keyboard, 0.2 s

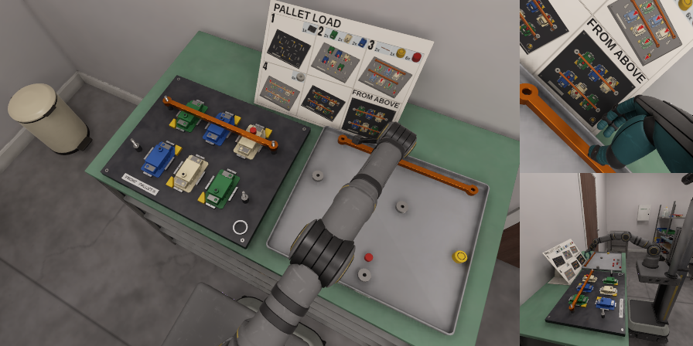R 284 815 472, 0 100 0, 47 0 88, 22, tips 13 22 104, 20 57 105, 5 56 105. Base. Camera 869, -6 90 44, 100 7 0

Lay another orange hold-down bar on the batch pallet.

> d2 s1 x1 B -2 -40 0.0
